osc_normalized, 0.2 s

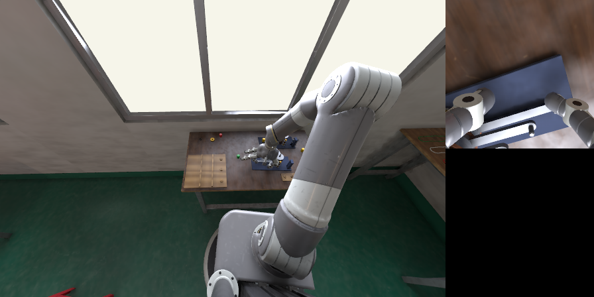R 505 -35 803, 0 0 -100, 33 94 0, 55, tips 0 -40 176, 30 124 157, 0 39 178, -30 122 159. Base. Camera 14 164 1595, 59 6 -81, 10 -100 0

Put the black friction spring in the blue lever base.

[-0.016, 0.021, 0.105, 0.000, 0.000, 0.000, 0.26, 0.000, 0.000, 0.000, 0.000, 0.000, 0.000, 0.000, 0.000, 0.000, 0.000, 0.000, 0.000, 0.000, 0.000, 0.000]
